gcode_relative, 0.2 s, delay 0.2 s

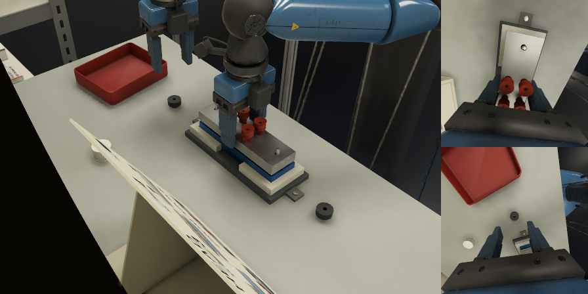R 441 -193 108, 0 0 -100, -98 22 -1, 53. L 444 4 57, 0 0 -100, -100 4 0, 56. Base. Camera 920 455 608, -51 -54 -67, -73 68 1

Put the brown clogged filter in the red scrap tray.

T2 G91 G1 X-0.1 Y-0.9 Z3.8 A0.0 B0.0 C0.0 S45.8
